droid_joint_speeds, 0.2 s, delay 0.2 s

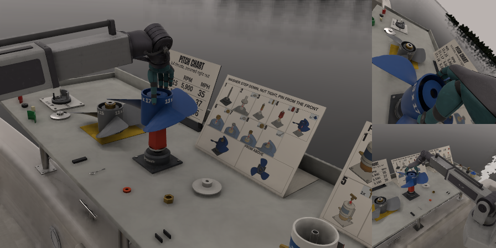R joints 23 97 181 30 -75 -56, 743 -190 1069, 0 0 -100, 87 50 0, 93, tips 15 -4 124, 22 106 117, 4 104 123, -13 102 120, -29 102 98. Torso joints 694. Base. Camera -207 -883 1470, 79 48 -39, 53 -85 4

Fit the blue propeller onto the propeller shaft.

[-0.01, -0.03, -0.003, 0.00, 0.03, -0.01, 0.14, 0.000, 0.000, 0.000, 0.000, 0.000, 0.000, 0.000, 0.000, 0.000, 0.000, 0.000, 0.000, 0.000, 0.000, 0.000, 0.000, 0.000, 0.000, 0.00]
